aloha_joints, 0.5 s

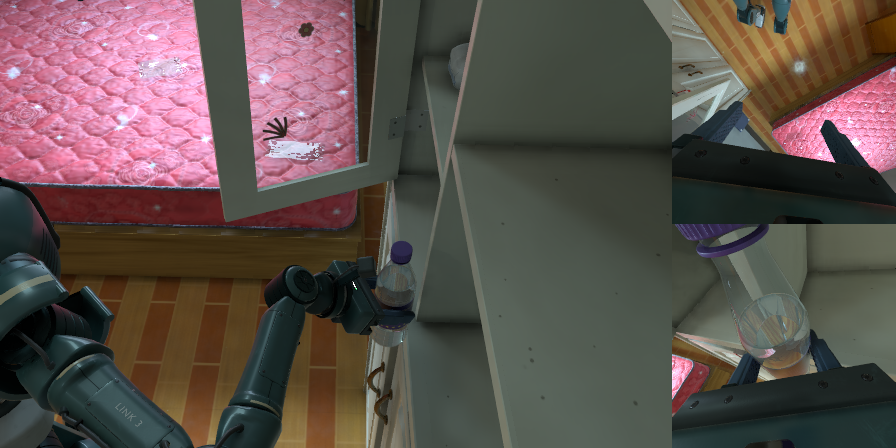R joints 115 87 -118 123 -147 60 75, 505 -447 109, 79 -31 -52, -37 -93 -1, 60. L joints 164 23 -137 64 150 -115 26, 386 228 443, 0 0 -100, 0 100 0, 110. Torso joints 449. Camera -12 -801 932, 50 48 -72, 71 -70 3
[2.862, 0.395, -2.397, 1.123, 2.610, -2.011, 0.455, 1.00, 2.004, 1.519, -2.067, 2.141, -2.558, 1.050, 1.312, 0.54, 0.449]

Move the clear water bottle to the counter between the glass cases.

[2.863, 0.398, -2.398, 1.126, 2.609, -2.009, 0.455, 1.00, 1.958, 1.567, -2.009, 1.838, -2.434, 0.820, 1.074, 0.48, 0.449]
